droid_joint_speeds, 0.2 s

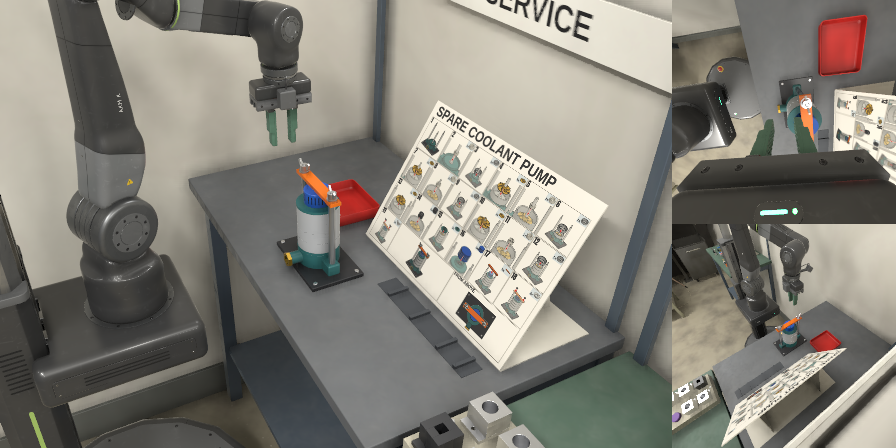R joints -21 10 97 0 72 114, 417 66 280, 0 0 -100, 100 -6 0, 28. Torso joints 466. Base. Camera -43 -1059 873, 38 74 -55, 89 -46 0

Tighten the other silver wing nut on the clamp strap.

[-0.22, -0.53, 0.22, 0.00, 0.29, -1.40, 0.75, 0.000, 0.000, 0.000, 0.00]
